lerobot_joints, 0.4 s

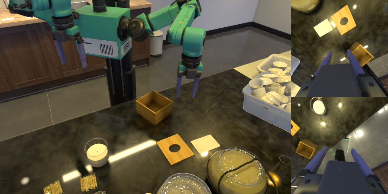R joints 124 9 -98 70 -58 99 -118, 387 54 307, 0 0 -100, 0 -100 0, 80. L joints 37 123 -39 116 115 -82 21, 302 481 194, -1 -1 -100, 30 -95 1, 50. Torso joints 780. Camera 951 527 673, -75 -25 -62, -31 95 0
{"right_j1.pos": 123.8, "right_j2.pos": 9.0, "right_j3.pos": -98.1, "right_j4.pos": 70.5, "right_j5.pos": -57.8, "right_j6.pos": 98.7, "right_j7.pos": -118.5, "right_grip.pos": 100, "left_j1.pos": 37.3, "left_j2.pos": 123.3, "left_j3.pos": -38.6, "left_j4.pos": 116.4, "left_j5.pos": 115.4, "left_j6.pos": -82.2, "left_j7.pos": 21.2, "left_grip.pos": 63, "t1.pos": 780.0}

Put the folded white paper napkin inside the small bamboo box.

{"right_j1.pos": 123.8, "right_j2.pos": 9.1, "right_j3.pos": -98.1, "right_j4.pos": 70.5, "right_j5.pos": -57.7, "right_j6.pos": 98.8, "right_j7.pos": -118.5, "right_grip.pos": 100, "left_j1.pos": 28.2, "left_j2.pos": 110.7, "left_j3.pos": -41.9, "left_j4.pos": 101.9, "left_j5.pos": 105.7, "left_j6.pos": -74.7, "left_j7.pos": 28.2, "left_grip.pos": 56, "t1.pos": 780.0}
